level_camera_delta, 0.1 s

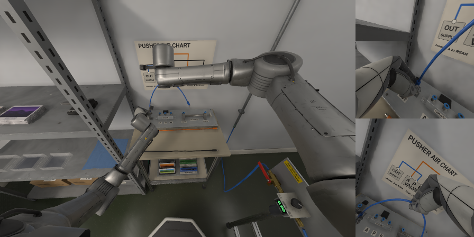R -70 312 615, -1 97 25, -1 -25 97, 0, tips 17 43 135, 18 56 136, 7 49 67, -11 46 60. L -197 542 617, 36 66 66, 82 11 -56, 0, tips 17 -39 134, 17 -63 136, 7 -49 68, -11 -46 60. Base. Head 3 44. Camera 667, 0 70 72, 100 0 0

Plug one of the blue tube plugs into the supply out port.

R491502506501500500500t501515496i502487496m500500500r500500500 L489500512500500496499t501485495i502515495m500500500r500500500 B500500500
